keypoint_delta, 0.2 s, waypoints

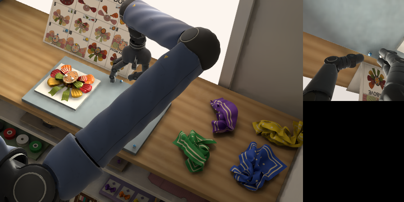R 45 1371 1388, 0 100 0, -99 0 16, 45, tips 0 16 158, 15 84 175, -15 84 174. Camera 1416, 6 73 68, 100 -8 0

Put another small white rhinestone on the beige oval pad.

R500504500505500499496500500t500500500i500500500m500500500
